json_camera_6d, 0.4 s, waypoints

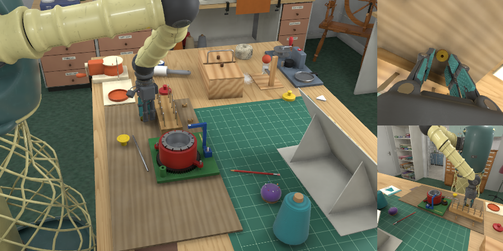R -172 -47 1573, -1 81 58, -43 -53 73, 35. Base. Camera 919, 0 -81 -58
{"arm": {"position": [-0.172, -0.047, 1.573], "rotation": [-0.902, 0.245, -0.356, -0.432, -0.530, 0.730], "gripper": 0.035}, "base": [0.000, 0.000, 0.000]}

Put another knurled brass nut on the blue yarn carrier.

{"arm": {"position": [-0.171, -0.041, 1.579], "rotation": [-0.902, 0.246, -0.356, -0.433, -0.530, 0.729], "gripper": 0.035}, "base": [0.001, 0.000, 0.000]}
